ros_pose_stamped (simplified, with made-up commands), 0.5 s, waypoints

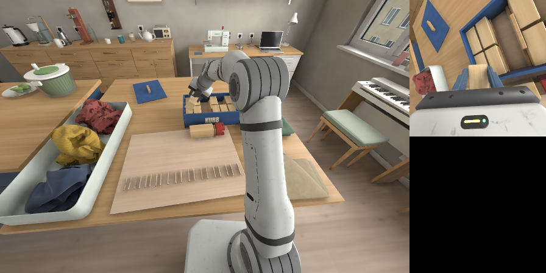R 726 248 1032, 41 41 -82, -14 -86 -50, 44. Base. Head 3 46. Camera 5 154 1465, 70 3 -72, 5 -100 0
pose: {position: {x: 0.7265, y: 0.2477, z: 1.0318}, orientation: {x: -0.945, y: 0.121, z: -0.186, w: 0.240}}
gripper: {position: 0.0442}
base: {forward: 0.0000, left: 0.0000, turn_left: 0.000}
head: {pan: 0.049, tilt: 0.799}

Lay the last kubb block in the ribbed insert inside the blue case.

pose: {position: {x: 0.8740, y: 0.1099, z: 1.0286}, orientation: {x: -0.933, y: -0.052, z: -0.353, w: 0.048}}
gripper: {position: 0.0343}
base: {forward: -0.0001, left: 0.0000, turn_left: 0.000}
head: {pan: 0.048, tilt: 0.799}
